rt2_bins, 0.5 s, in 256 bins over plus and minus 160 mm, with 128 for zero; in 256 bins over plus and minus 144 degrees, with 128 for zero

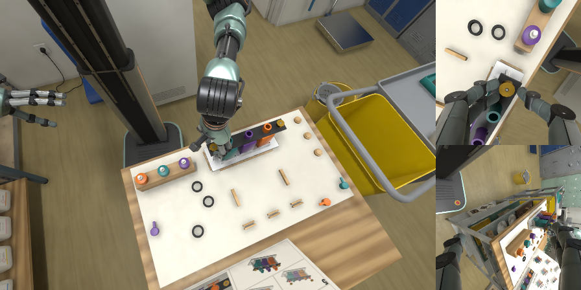R 188 -76 196, -3 76 -65, 1 65 76, 126, tips 0 -75 146, 12 74 147, -12 74 147. L 335 354 152, 0 -1 -100, -80 -59 1, 26, tips 0 22 145, 12 -22 147, -12 -21 147. Base. Camera 552 303 692, -37 11 -92, 17 98 5

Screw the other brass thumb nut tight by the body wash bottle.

0 128 128 128 128 128 128 0 128 128 128 128 128 128 128 128 128 128 128 122 128 128 149 201 128 128 128 128 128 128 128 128 128 128 128 128
